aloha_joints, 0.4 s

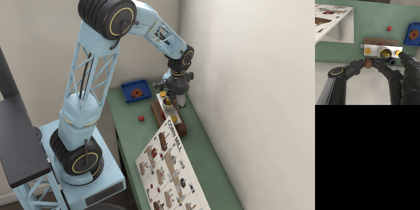R joints -5 16 11 129 -4 36 -61, 520 126 224, -1 1 -100, 17 99 1, 15, tips 0 -19 175, 30 95 176, 0 19 177, -30 95 176. Torso joints 543. Camera -52 -772 1482, 30 56 -77, 88 -48 -1
[-0.087, 0.279, 0.192, 2.251, -0.068, 0.621, -1.072, 0.10, 0.000, -0.019, 0.175, 0.030, 0.095, 0.176, 0.000, 0.019, 0.177, -0.030, 0.095, 0.176, 0.543]

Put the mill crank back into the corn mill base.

[-0.070, 0.297, 0.200, 2.253, -0.046, 0.607, -1.100, 0.00, 0.000, 0.006, 0.163, 0.030, 0.095, 0.176, 0.000, -0.019, 0.157, -0.030, 0.095, 0.176, 0.543]
